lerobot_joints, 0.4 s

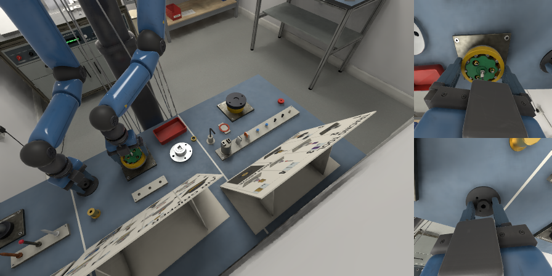R joints 29 -4 96 0 -92 -65, 367 -378 21, 0 0 -100, 58 -81 0, 42. L joints -53 24 64 0 -88 39, 379 -182 47, 0 0 -100, -25 -97 0, 91. Torso joints 820. Base. Camera 862 -121 680, -50 28 -82, 56 83 -5
{"right_j1.pos": 29.4, "right_j2.pos": -4.3, "right_j3.pos": 96.3, "right_j4.pos": -0.2, "right_j5.pos": -91.8, "right_j6.pos": -65.2, "right_grip.pos": 45, "left_j1.pos": -53.1, "left_j2.pos": 24.1, "left_j3.pos": 64.0, "left_j4.pos": 0.0, "left_j5.pos": -88.1, "left_j6.pos": 38.9, "left_grip.pos": 97, "t1.pos": 820.3, "forward.pos": 0.0, "left.pos": 0.0, "turn_left.pos": 0.0}

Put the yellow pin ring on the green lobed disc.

{"right_j1.pos": 29.5, "right_j2.pos": -4.3, "right_j3.pos": 96.0, "right_j4.pos": -0.2, "right_j5.pos": -91.5, "right_j6.pos": -65.2, "right_grip.pos": 0, "left_j1.pos": -53.1, "left_j2.pos": 24.1, "left_j3.pos": 63.9, "left_j4.pos": -0.1, "left_j5.pos": -88.1, "left_j6.pos": 38.9, "left_grip.pos": 100, "t1.pos": 820.3, "forward.pos": 0.1, "left.pos": 0.0, "turn_left.pos": 0.0}
